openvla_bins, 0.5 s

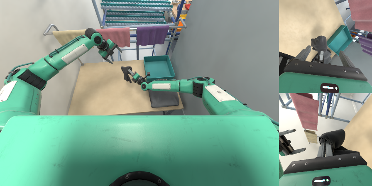R -84 -191 809, -67 -66 35, 28 21 94, 4. L -180 -274 705, 34 16 93, 68 -73 -13, 100. Base. Head 0 62. Camera 901, 0 -47 -89

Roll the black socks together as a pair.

125 125 126 175 167 112 1 112 115 105 134 136 127 232 128 128 128 128 128
